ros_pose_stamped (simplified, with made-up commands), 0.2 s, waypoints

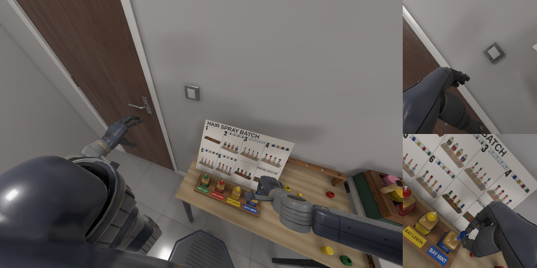R 381 -118 147, 1 0 -100, 99 17 1, 1, tips 15 35 124, 16 57 125, 6 44 65, -10 42 58, -22 41 52. L 365 452 293, 71 1 -71, -71 -1 -71, 96, tips 15 12 123, 21 -106 124, 4 -106 125, -13 -107 122, -28 -104 102. Base. Camera 105 31 732, 62 26 -74, 39 -92 0
right_pose: {position: {x: 0.3807, y: -0.1177, z: 0.1471}, orientation: {x: 0.643, y: 0.766, z: 0.004, w: 0.002}}
right_gripper: {position: 0.0010}
right_thumb: {thumb_x: 0.0154, thumb_y: 0.0346, thumb_z: 0.1239}
right_index: {index_x: 0.0160, index_y: 0.0572, index_z: 0.1252}
right_middle: {middle_x: 0.0065, middle_y: 0.0441, middle_z: 0.0645}
right_ring: {ring_x: -0.0103, ring_y: 0.0416, ring_z: 0.0576}
right_little: {little_x: -0.0216, little_y: 0.0409, little_z: 0.0523}
left_pose: {position: {x: 0.3650, y: 0.4522, z: 0.2927}, orientation: {x: -0.656, y: 0.650, z: -0.269, w: 0.273}}
left_gripper: {position: 0.0960}
left_thumb: {thumb_x: 0.0151, thumb_y: 0.0120, thumb_z: 0.1231}
left_index: {index_x: 0.0211, index_y: -0.1057, index_z: 0.1242}
left_middle: {middle_x: 0.0040, middle_y: -0.1062, middle_z: 0.1253}
left_ring: {ring_x: -0.0125, ring_y: -0.1069, ring_z: 0.1215}
left_little: {little_x: -0.0281, little_y: -0.1044, little_z: 0.1022}
base: {forward: 0.0000, left: 0.0000, turn_left: 0.000}

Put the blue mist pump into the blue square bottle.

right_pose: {position: {x: 0.3804, y: -0.1165, z: 0.1304}, orientation: {x: 0.644, y: 0.765, z: 0.004, w: 0.002}}
right_gripper: {position: 0.0000}
right_thumb: {thumb_x: 0.0162, thumb_y: 0.0413, thumb_z: 0.1220}
right_index: {index_x: 0.0169, index_y: 0.0506, index_z: 0.1232}
right_middle: {middle_x: 0.0064, middle_y: 0.0441, middle_z: 0.0643}
right_ring: {ring_x: -0.0105, ring_y: 0.0418, ring_z: 0.0575}
right_little: {little_x: -0.0213, little_y: 0.0409, little_z: 0.0522}
left_pose: {position: {x: 0.3651, y: 0.4523, z: 0.2926}, orientation: {x: -0.656, y: 0.650, z: -0.269, w: 0.273}}
base: {forward: -0.0001, left: -0.0001, turn_left: 0.000}
